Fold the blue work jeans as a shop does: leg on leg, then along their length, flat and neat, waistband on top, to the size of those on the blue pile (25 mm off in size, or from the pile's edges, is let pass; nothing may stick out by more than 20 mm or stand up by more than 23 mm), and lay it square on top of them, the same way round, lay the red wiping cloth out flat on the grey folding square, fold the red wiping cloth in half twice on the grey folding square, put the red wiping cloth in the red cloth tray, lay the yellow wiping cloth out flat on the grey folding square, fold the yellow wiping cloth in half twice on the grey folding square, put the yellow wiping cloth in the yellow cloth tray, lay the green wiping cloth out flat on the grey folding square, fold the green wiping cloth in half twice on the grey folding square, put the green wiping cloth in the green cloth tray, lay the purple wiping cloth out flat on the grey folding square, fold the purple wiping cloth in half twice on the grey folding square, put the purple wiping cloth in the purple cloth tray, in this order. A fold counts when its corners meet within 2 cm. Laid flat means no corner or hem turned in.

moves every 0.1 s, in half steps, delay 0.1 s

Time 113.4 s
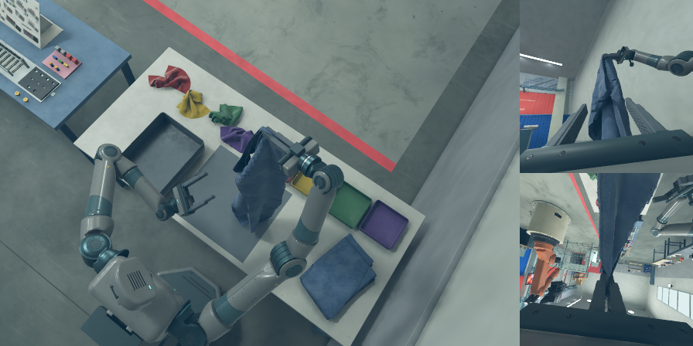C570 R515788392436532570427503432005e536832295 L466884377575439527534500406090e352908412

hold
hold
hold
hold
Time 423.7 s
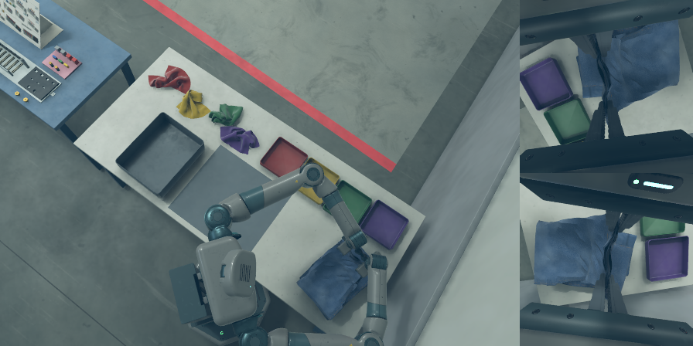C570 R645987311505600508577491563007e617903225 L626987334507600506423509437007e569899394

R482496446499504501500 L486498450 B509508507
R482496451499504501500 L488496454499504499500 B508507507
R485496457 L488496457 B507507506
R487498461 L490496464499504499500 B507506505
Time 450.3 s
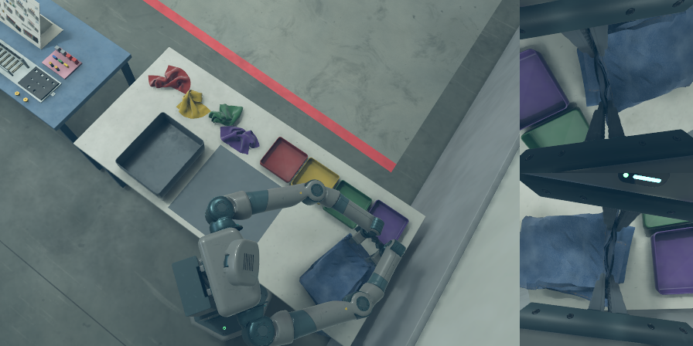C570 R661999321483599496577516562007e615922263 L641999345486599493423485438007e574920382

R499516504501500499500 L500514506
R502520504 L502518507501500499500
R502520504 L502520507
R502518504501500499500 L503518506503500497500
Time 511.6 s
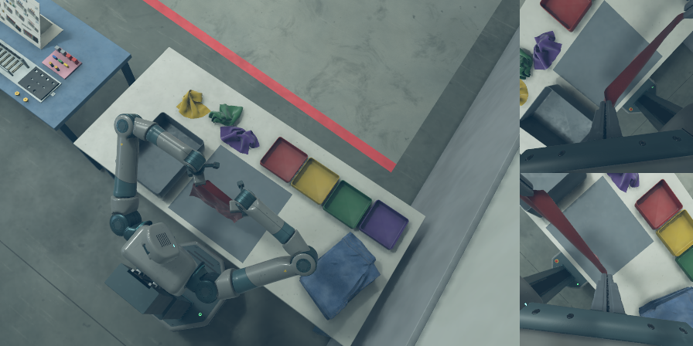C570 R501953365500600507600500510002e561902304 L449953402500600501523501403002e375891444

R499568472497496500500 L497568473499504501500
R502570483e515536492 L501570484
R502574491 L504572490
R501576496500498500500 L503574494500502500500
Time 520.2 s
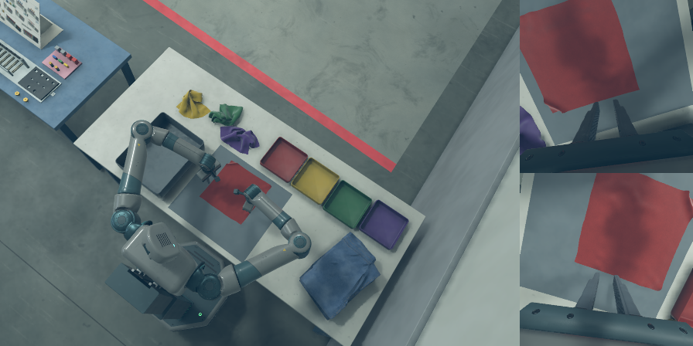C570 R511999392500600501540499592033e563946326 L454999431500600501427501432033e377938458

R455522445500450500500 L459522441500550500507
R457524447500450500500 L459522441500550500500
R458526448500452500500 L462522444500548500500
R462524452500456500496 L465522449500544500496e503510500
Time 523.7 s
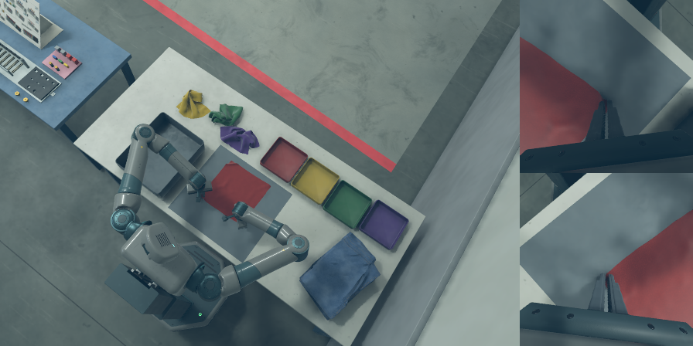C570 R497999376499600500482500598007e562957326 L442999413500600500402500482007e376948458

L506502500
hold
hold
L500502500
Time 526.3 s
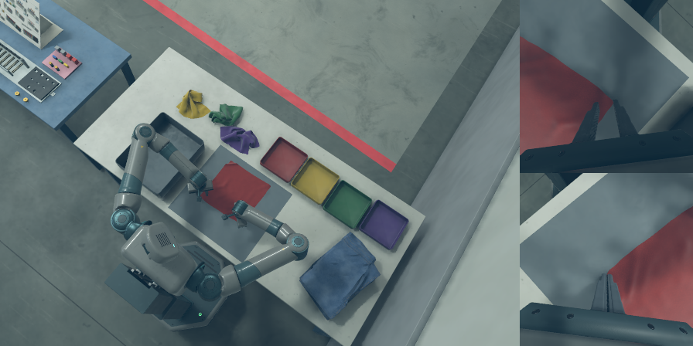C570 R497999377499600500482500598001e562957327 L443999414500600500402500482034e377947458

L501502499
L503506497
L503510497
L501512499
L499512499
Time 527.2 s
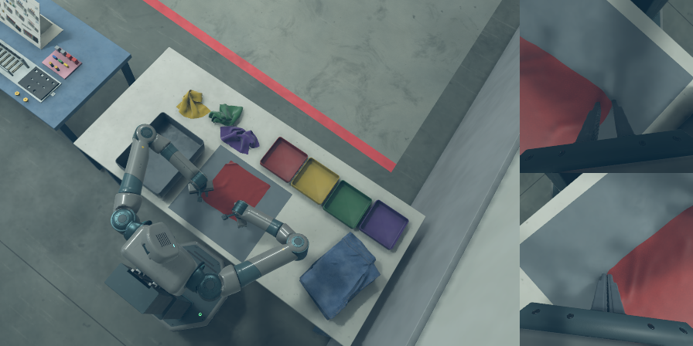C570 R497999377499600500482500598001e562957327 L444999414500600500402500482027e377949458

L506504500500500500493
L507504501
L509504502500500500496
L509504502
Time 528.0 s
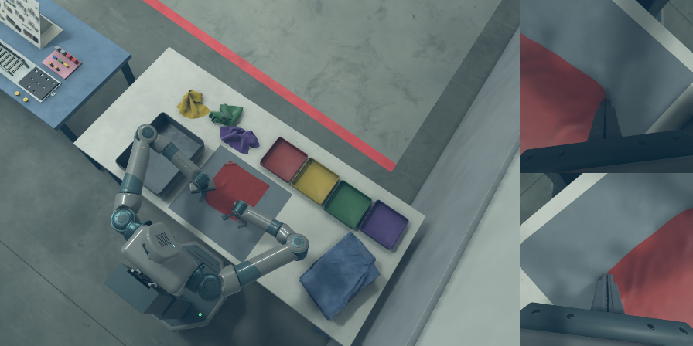C570 R497999377499600500482500598001e562957327 L446999414500600500402500482002e379949458

hold
hold
hold
R501484501500506500500 L500488500500494500500
R505468507500514500500 L502470504500488500500e500478500
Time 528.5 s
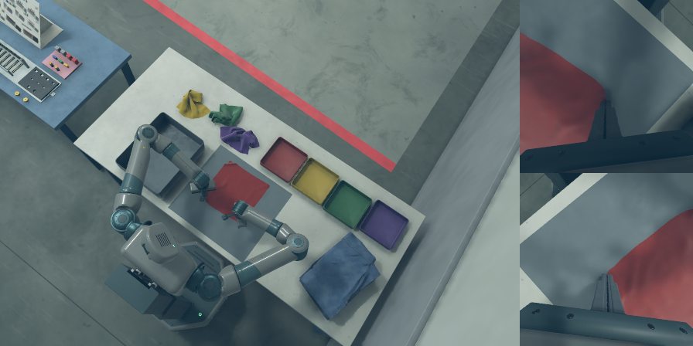C570 R497999377499600500482500598001e562957327 L446999414500600500402500482002e380949458

R508444512500522500500 L505446507501478499500
R511428515500528500500 L508428512501472499500
R514424518500532500500e503452500 L511424515500468500500
R518428522500534500500 L517428520500468500500
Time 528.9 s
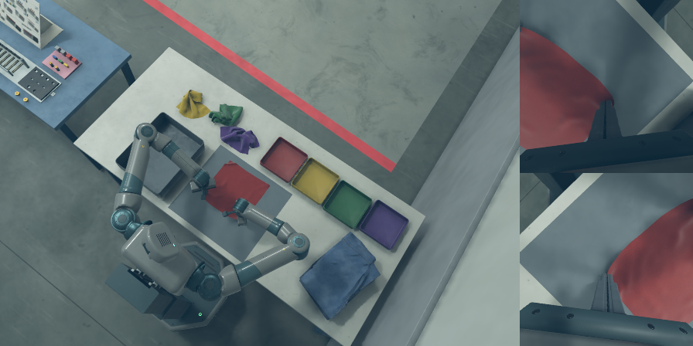C570 R498999379499600500491500600001e562953326 L447999416501600500404501473002e379945458

R519440523500530500500 L519438523500470500500
R518452522500526500500 L517450520500476500500
R512468514 L512466514500484500500
hold
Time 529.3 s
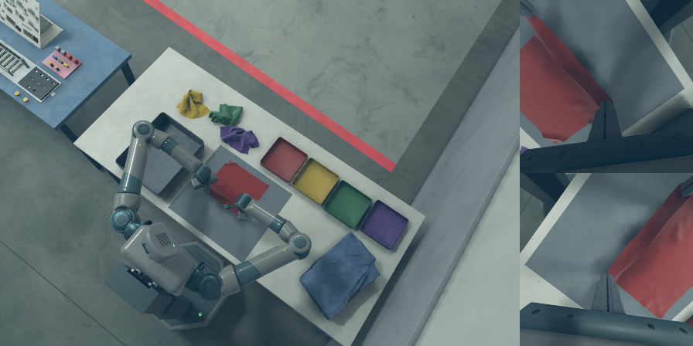C570 R501999382499600500508500600001e563947326 L450999419501600500409501458002e378938458

hold
hold
hold
R499498499
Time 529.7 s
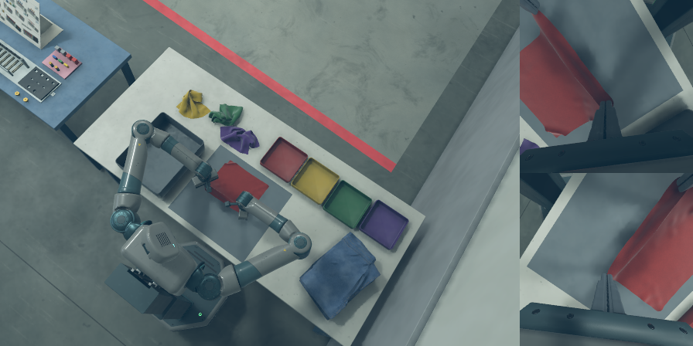C570 R502999383499600500511500599001e563945326 L451999420501600500411501454002e378937458

hold
hold
R499498501
hold
hold
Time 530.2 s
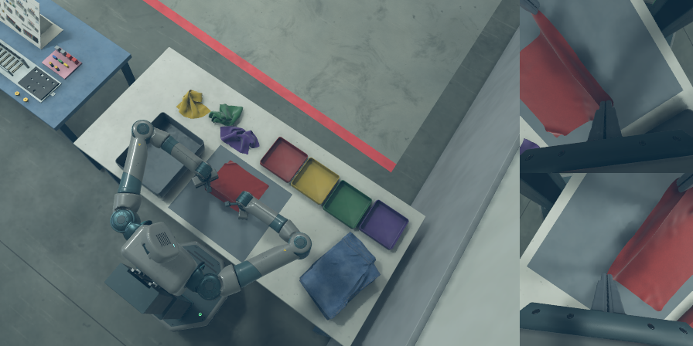C570 R502999383499600500511500599001e563945326 L451999420501600500411501454002e378937458

hold
hold
R503488506500508500500 L504490504500492500500
R511478515500514500500 L510478512500486500500
R518464527500522500500 L518466525500478500500
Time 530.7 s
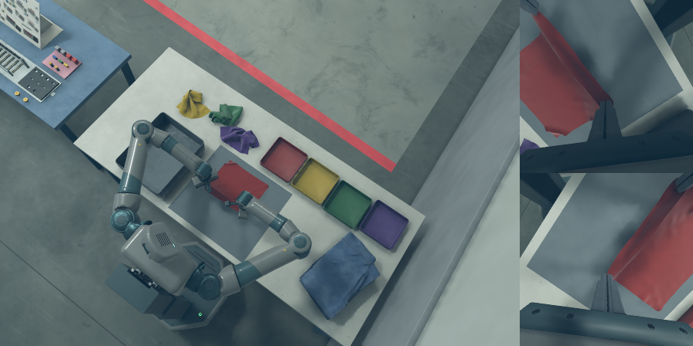C570 R502999384499600500512500599001e563945326 L451999420501600500411501454002e378937458

R524458536500528500500 L524458533500472500500
R529458540500530500500 L527458536500470500500
R532462540500530500500 L527462536500472500500
R533468541501530499500 L527468536501472501500e514480497
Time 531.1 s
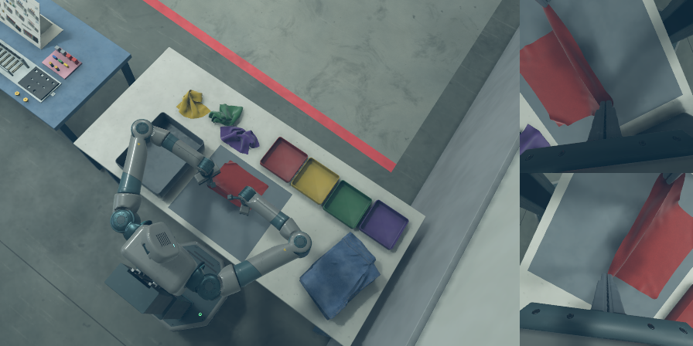C570 R505999389499600500525500597001e562942327 L454999425501600500418500443002e378934457

R533474541501528499500e493482510 L529474537501472501500
R533478541501528499500 L532478540500472500500
R533482541500528500500 L530482541500472500500
R534486542500528500500 L530484544501474499500
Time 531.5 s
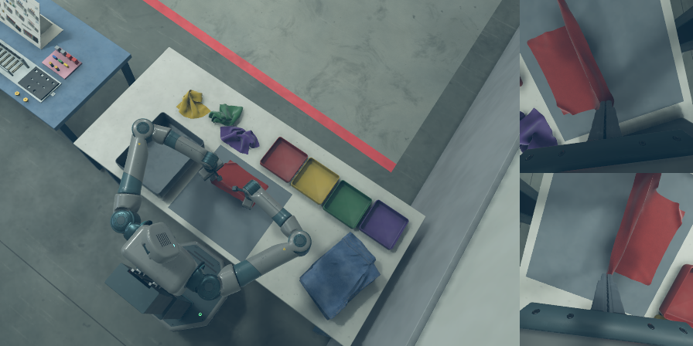C570 R511999395499600500539500592001e562940328 L459999430500600500428500431002e380932457

R536488544500528500500 L530488544501474499500
R536494544500528500500 L532492542501474499500e524496497
R536498546501528499500 L532496542500472500500
R535502545501528499500 L530500541500472500500
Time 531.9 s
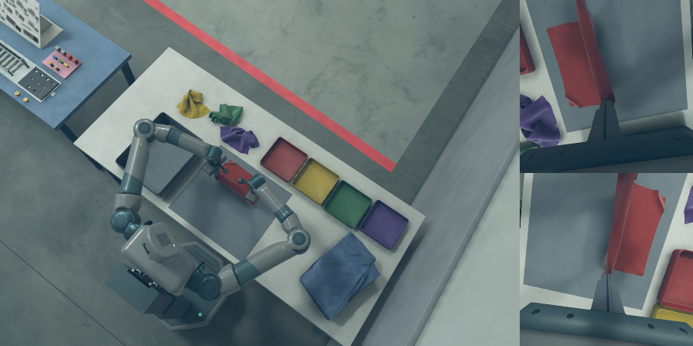C570 R516999402499600500553501585001e561939330 L464999437500600500438500421002e382931456

R533504544501528499500 L530506541500472500500
R533508544501528499500 L530510538501472499500
R533512544501528499500 L531512537503474500500
R533518541500528500500 L530516538503474500500
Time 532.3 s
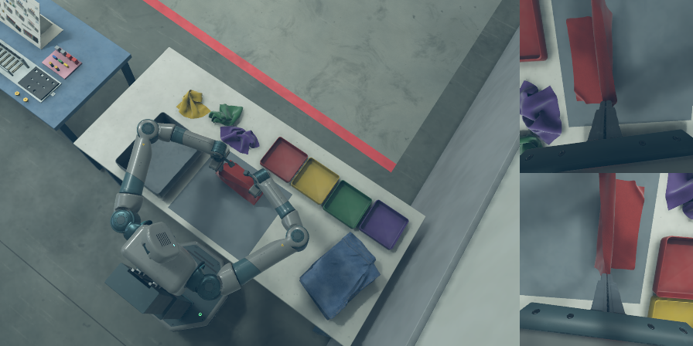C570 R522999409499600500565500576001e559939333 L469999444500600500451500413002e386932456

R532522540500528500500 L529518537501474499500
R531524537500528500500 L527522536501472499500
R528526534501528499500 L527526533501472499500
R525530531501528499500 L525530531500472500500
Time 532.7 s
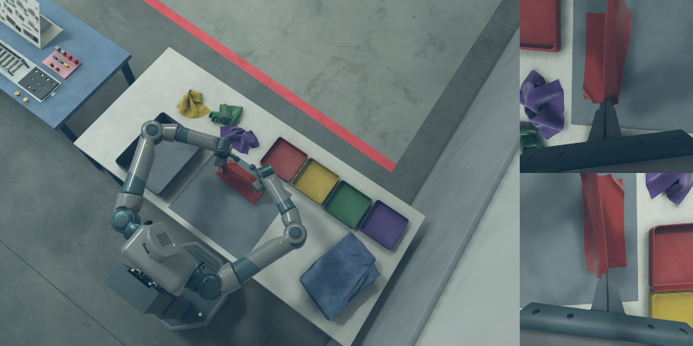C570 R527999416499600500576501565001e557942337 L474999450500600500463500407002e390934455

R524534530501528499500 L524534530500472500500e536522493
R523540532501530499500e482524529 L524540530500472500500
R521546533501530499500 L523546529501470499500
R520544529501528499500 L520544526501472499500
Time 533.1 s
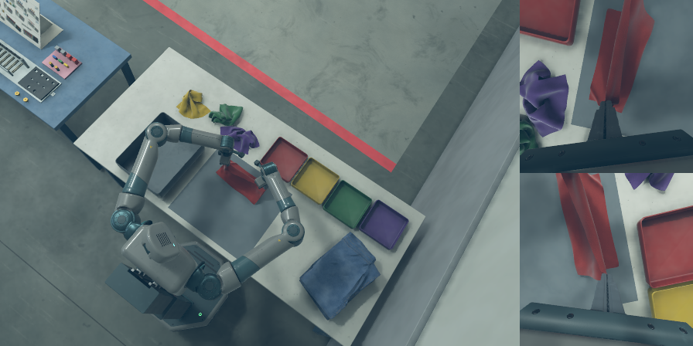C570 R531999421499600500585500553001e555946340 L478999455500600500478500402002e395938455

R517538523501524499500 L515538522501476499500
R510526512500516500500 L509526514501484499500
R506512505500510500500
R501502501
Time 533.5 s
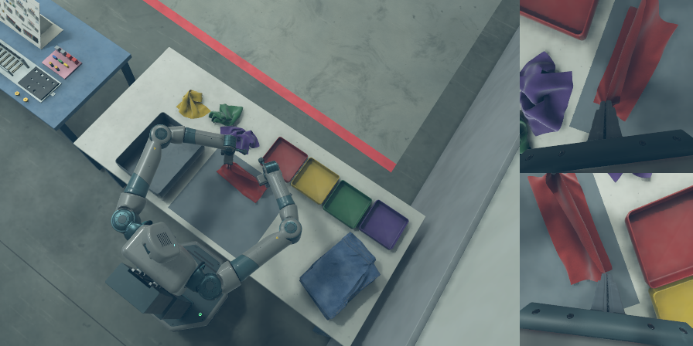C570 R534999425500600500591500541001e553949343 L481999459500600500491500400002e398942454

hold
hold
hold
R495492493500496500500 L494492495500502500500
R490482488500490500500 L490484491500508500500
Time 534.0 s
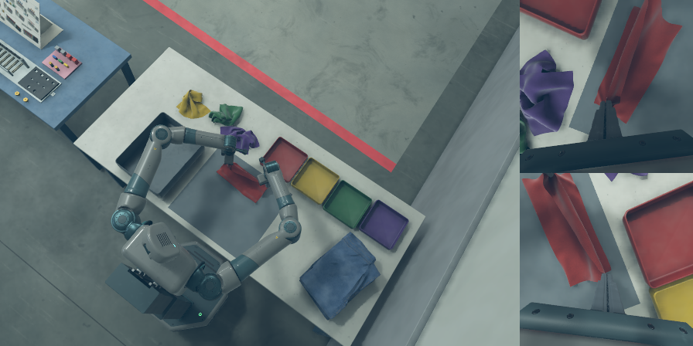C570 R534999426500600500592500539001e553949343 L481999459500600500493500400002e398942454

R483466480501482499500 L481470482500516500500
R476454473501476499500 L475462477500524500500
R470448465500470500500 L468456473500530500500
R466450461500468500500 L463458469500534500500
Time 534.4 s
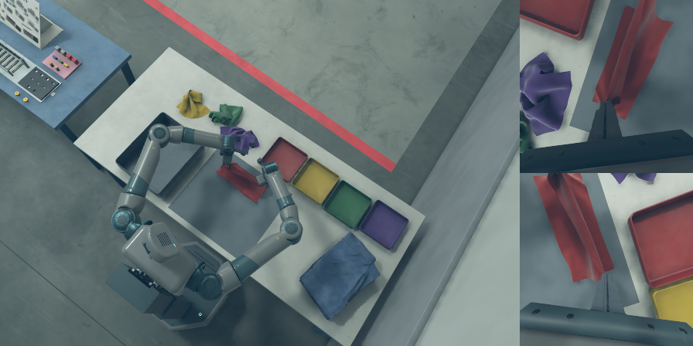C570 R532999423500600501589500546001e554947342 L479999457500600500486500401002e396940455

R464458456499466501500 L462466465500534500500
R463464455500466500500 L461476462500534503500
R461470451499466501500 L459482459500534503500
R458474448500466500500e512482481 L456486460499534501500e469486504
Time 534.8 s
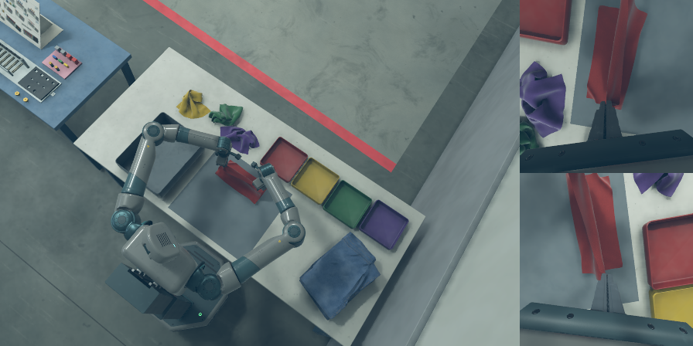C570 R527999417500600501579500561001e556944338 L473999452501600501468501405002e390937456

R457480450499470501500 L456490460500532500500
R458486451500472500500 L456494462500528500500
R460492452499476501500 L460498464500524500500
R463498455499478501500 L466500466499522501500
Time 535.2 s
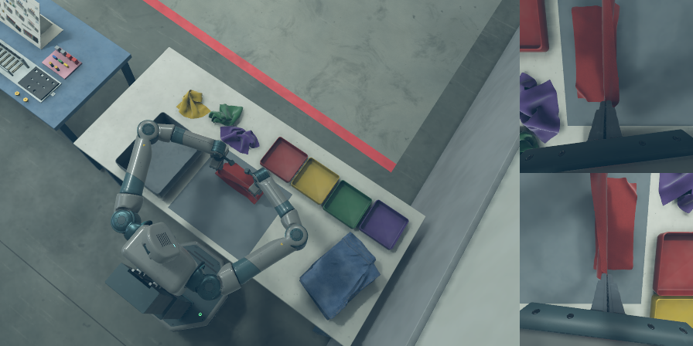C570 R521999410500600501568499573001e559941334 L467999446500600501452501412002e384935456

R467502456497480500500 L470502467499520501500
R470504459499482499500 L473502470499518501500
R474504466500486500500 L478502474500514500500
R480502474500490500500 L482502481500510500500
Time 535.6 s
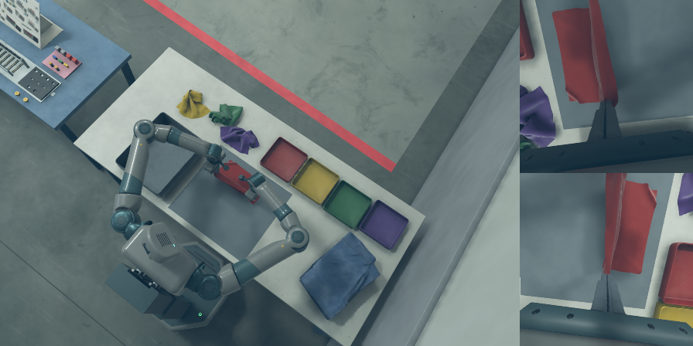C570 R515999404500600500559500581001e560941332 L462999442500600500443500418002e381935457

L488502486
R494500492
hold
hold
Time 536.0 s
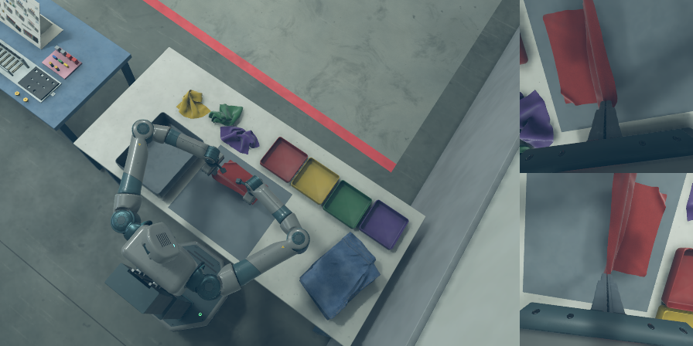C570 R513999401500600501555500583001e560941331 L460999439500600500439501420002e379935457

hold
R492498488500496500500 L492498490500504500500
R485500478500492500500 L485500481500508500500
R476502464500486500500e503498494 L475502469500514500500
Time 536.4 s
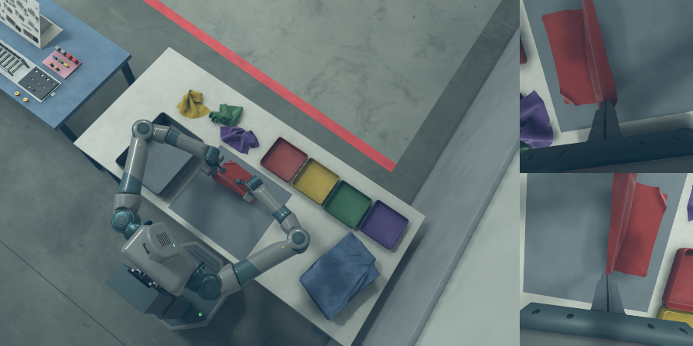C570 R513999400500600500555500583001e560941331 L459999439500600500439500421002e379935457

R470504456500482500500 L468504460500518500500
R468506455500482500500 L467506459500518500500
R468508458500484500500 L470508462500516500500
R470510462500486500500 L473512467500514500500
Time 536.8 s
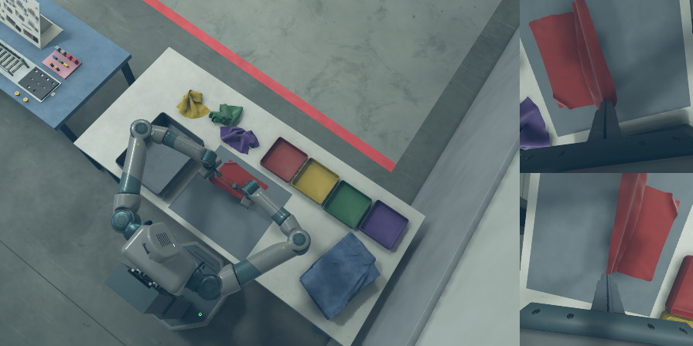C570 R509999395500600501548500588001e561941329 L455999434500600500433500426002e376935457

R472510466500488500500 L476512470500512500500
R476510473500490500500 L479512475500510500500
R481508480500492500500 L483508480500508500500e501500499
hold
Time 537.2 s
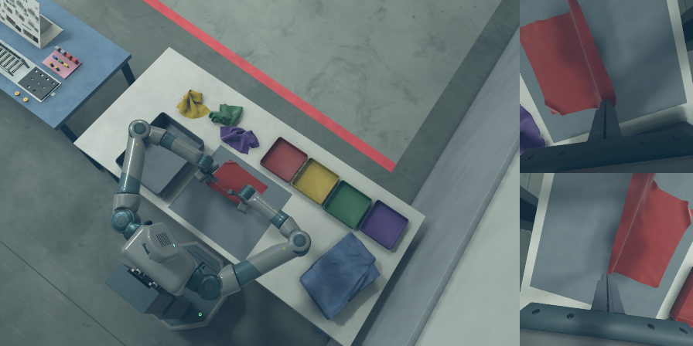C570 R504999390500600501542499591001e562942328 L452999430501600500428501431002e374937458

R494502492
hold
hold
hold
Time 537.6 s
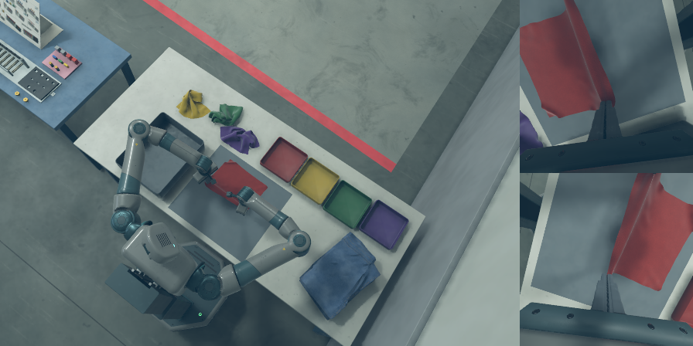C570 R503999388499600501540500592001e562943328 L450999428501600500426500432002e374936458

hold
R508494510499504499500 L506494511501498501500
R515488522499506499500 L514492523501494501500
R524482536500512500500 L526486537501488501500
R530478544500514500500e492484512 L532484545500484500500
R532476545500516500500 L535482545500484500500e520496499
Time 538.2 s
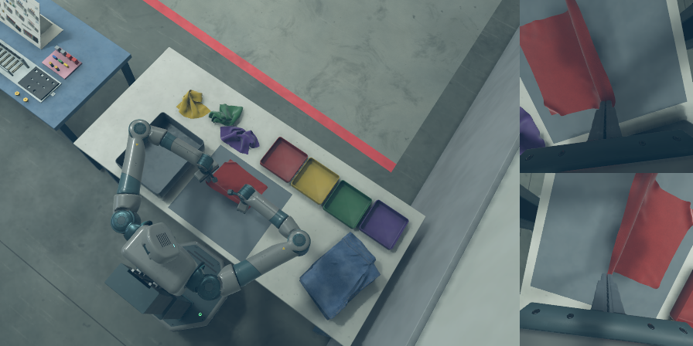C570 R505999391500600500543500590001e561942329 L452999431500600500428500430002e375936458

R532476542500518500500e491486516 L532482542500482500500
R530478541500520500500 L532482542500482500500
R530484538501520499500 L530486541500480500500
R530486541501522499500 L530488541501478499500
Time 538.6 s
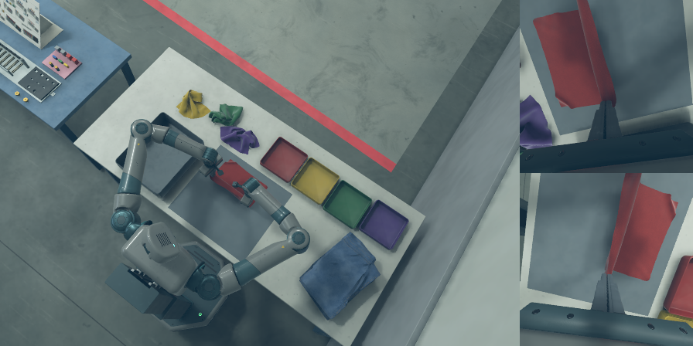C570 R510999398499600500551501586001e560940331 L458999438500600500435500424002e378935457

R532488542501524499500 L532490542501474499500
R532490542500528500500 L529492543503472500500
R532494542500528500500 L529496543501472501500
R530500541500528500500 L526502540501472501500
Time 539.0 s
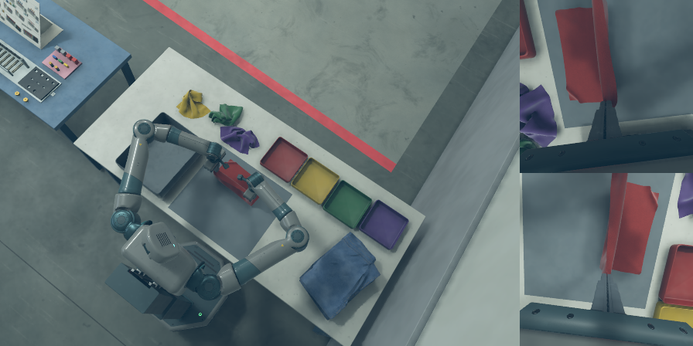C570 R515999405499600500561500579001e559940333 L463999445500600500445500416002e381935457

R530508541501528499500 L526510537500474500500
R529520540501526499500 L524518533501474499500
R527528538501526499500 L521524530501474499500
R524538533501524499500e487520526 L521530527501474499500e528518496
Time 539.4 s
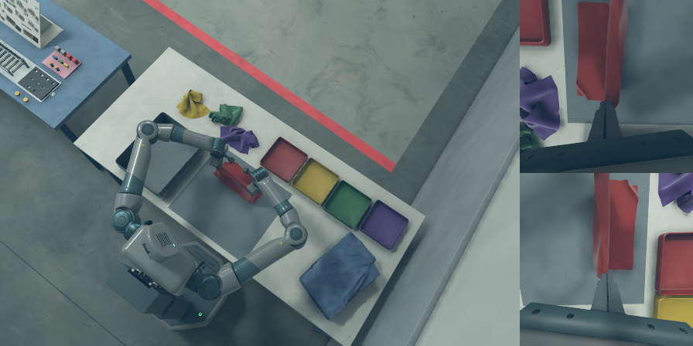C570 R520999411499600500573501569001e558941336 L467999451500600500458500409002e384936457

R521542530501526499500 L518534525501474499500
R520548529501524499500 L518538522500474500500
R520550529501526499500 L517540520500474500500
R521552530500526500500 L515542522501474501500
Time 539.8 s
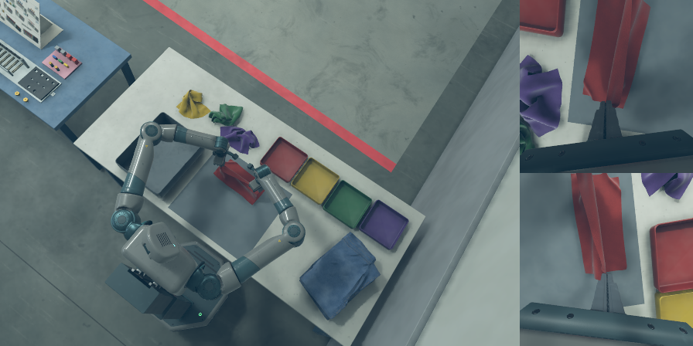C570 R523999417500600500581500558001e556944339 L470999455500600500471500404002e388939456

R523554532500526500500 L515544522503474500500
R520550529500524500500 L514540521503476500500
R518542522501520499500 L509534517501480499500
R509526514 L506520511
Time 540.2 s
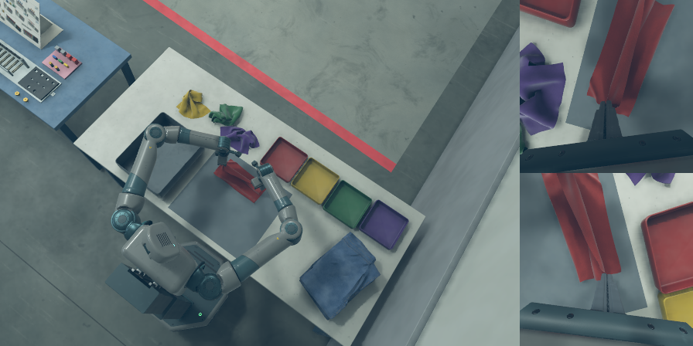C570 R527999422499600500588501547001e553949342 L473999459499600500485500401002e391944456

hold
R501504501
hold
hold
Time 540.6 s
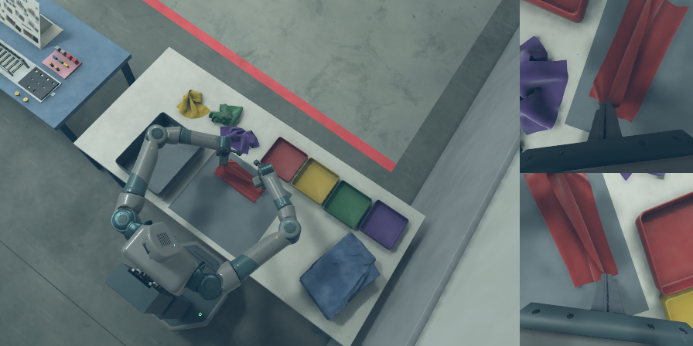C570 R528999424500600500591500542001e553952343 L474999460500600500490500400002e392946456

hold
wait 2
R494480492500496500500 L495486493500504500500
R489462485500490500500 L491472489500510500500
R482436473500480500500e511462488 L485452481500520500500e487470502
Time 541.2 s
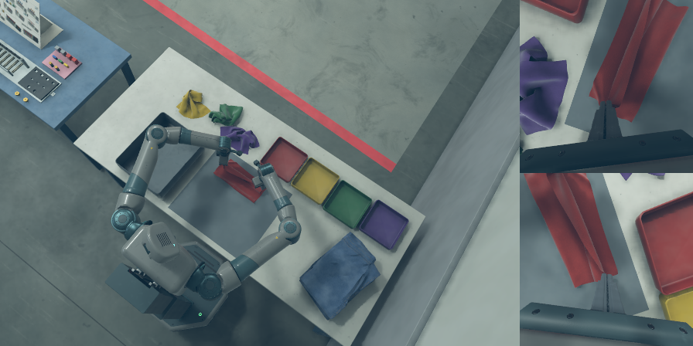C570 R528999423500600500590500543001e553952343 L474999460500600500489500401002e392945456

R474422463500472500500 L479440473500528500500
R470422453500468500500 L473438464500532500500
R464432448500464500500 L468444460500536500500
R461448442500462500500 L464456454499538501500
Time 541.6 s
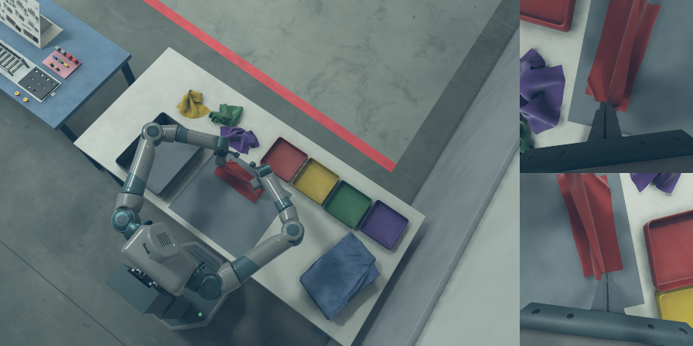C570 R524999418500600501583500555001e555945340 L471999456500600501475501403002e389940456

R455460437497460500500 L459464447499540501500
R453472430497460500500 L456472441499540501500
R451480429499460501500e514484472 L453478438500540500500e468482503
R454488428499464501500 L453486438500536500500
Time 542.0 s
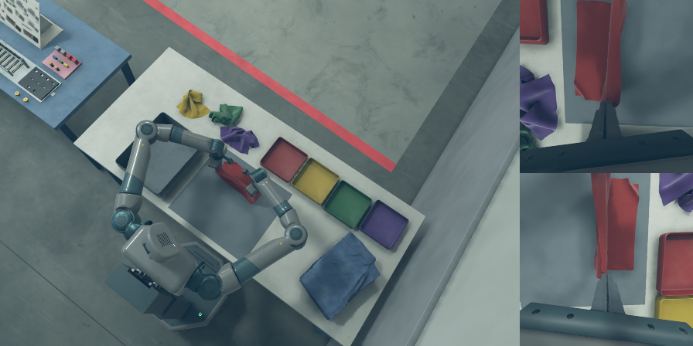C570 R517999409500600501570499572001e558941335 L465999448500600500455500411002e383937457

R457498431499466501500 L455494437500534500500
R456508433499470499500 L455502440499530501500
R457516434499472499500 L456510441499528501500
R457522437500474500500 L458516442499526501500
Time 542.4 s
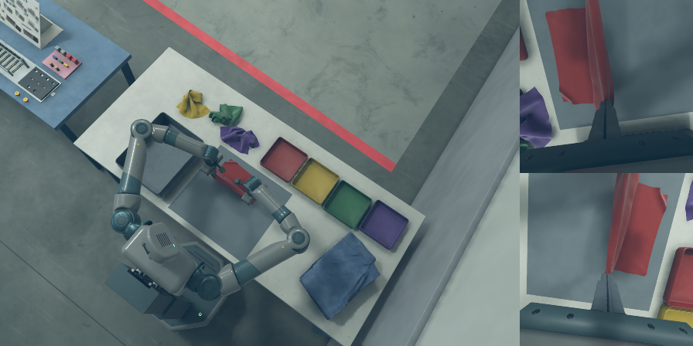C570 R510999398500600501556499583001e560940331 L458999439501600500440501420002e377935457

R461526442499478501500 L461518445500524500500
R468522452499482501500 L468516455501518501500
R476518464499486501500 L476512464501514501500
R485510478 L485506478
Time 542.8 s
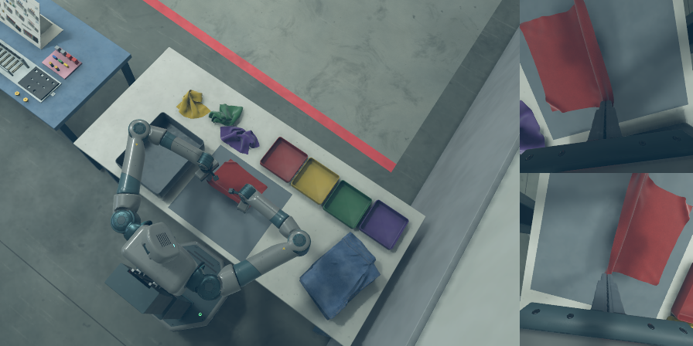C570 R505999390500600501546500589001e562942328 L452999431501600501431501428002e374936458

L490502488499504501500
hold
hold
hold
